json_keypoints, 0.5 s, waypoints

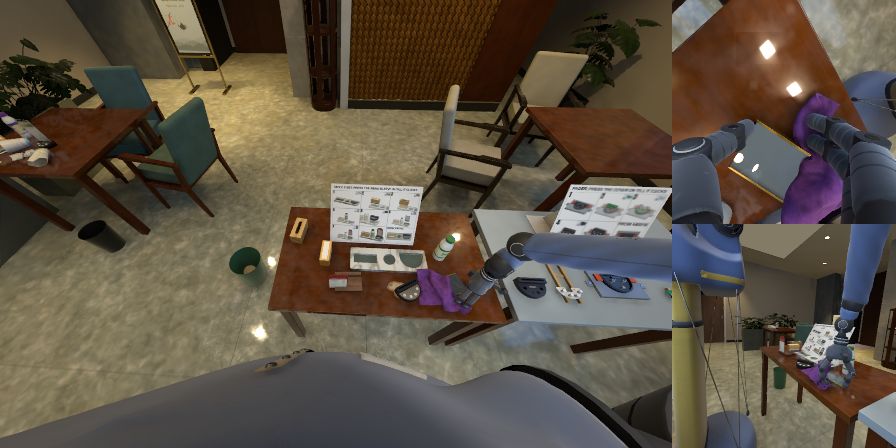R 504 -528 786, -5 3 -100, -79 61 5, 69, tips 0 -50 177, 15 39 177, -15 43 178. Base. Camera 129 -4 1742, 60 5 -80, 8 -100 -1
{"arm": {"points": [509.0, -531.8, 905.5, 538.6, -555.4, 783.3, 468.4, -501.2, 788.1], "thumb": [0.0, -50.3, 176.8], "index": [15.2, 39.0, 177.5], "middle": [-15.2, 43.2, 178.0]}, "base": [0.0, 0.0, 0.000]}

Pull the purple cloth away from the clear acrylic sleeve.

{"arm": {"points": [503.4, -523.2, 904.7, 529.2, -541.6, 784.0, 472.7, -503.9, 785.3], "thumb": [0.0, -44.1, 175.8], "index": [15.2, 36.0, 177.5], "middle": [-15.2, 37.4, 177.9]}}
